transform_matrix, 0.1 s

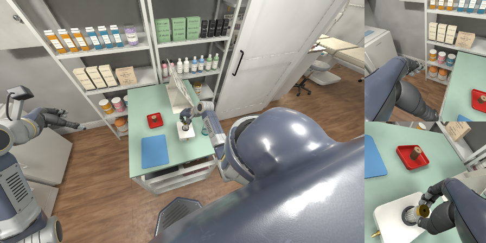R 485 -361 111, -1 0 -100, 98 20 0, 20, tips 14 28 124, 24 62 125, 7 64 125, -10 43 56, -22 42 51. L 560 114 411, 24 -54 -81, -94 -35 -4, 96, tips 15 12 123, 21 -106 124, 4 -106 125, -13 -107 122, -28 -104 102. Base. Head -36 52. Camera 95 -45 760, 50 -37 -79, -59 -81 0
right matrix: -0.205 0.979 -0.005 0.485 0.979 0.205 0.005 -0.361 0.006 -0.004 -1.000 0.111; gripper: 0.020; thumb: 0.014 0.028 0.124; index: 0.024 0.062 0.125; middle: 0.007 0.064 0.125; ring: -0.010 0.043 0.056; little: -0.022 0.042 0.051
left matrix: 0.265 -0.935 0.235 0.560 -0.768 -0.353 -0.535 0.114 0.583 -0.038 -0.811 0.411; gripper: 0.096; thumb: 0.015 0.012 0.123; index: 0.021 -0.106 0.124; middle: 0.004 -0.106 0.125; ring: -0.013 -0.107 0.122; little: -0.028 -0.104 0.102
base: 0.000 0.000 0.000
head: -0.634 0.902

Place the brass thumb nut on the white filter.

right matrix: 0.236 0.972 -0.010 0.484 0.972 -0.236 0.001 -0.361 -0.002 -0.010 -1.000 0.110; gripper: 0.005; thumb: 0.017 0.043 0.121; index: 0.022 0.051 0.122; middle: 0.006 0.058 0.122; ring: -0.011 0.042 0.056; little: -0.021 0.041 0.052
left matrix: 0.266 -0.935 0.235 0.560 -0.768 -0.353 -0.534 0.113 0.582 -0.039 -0.812 0.411
head: -0.634 0.900
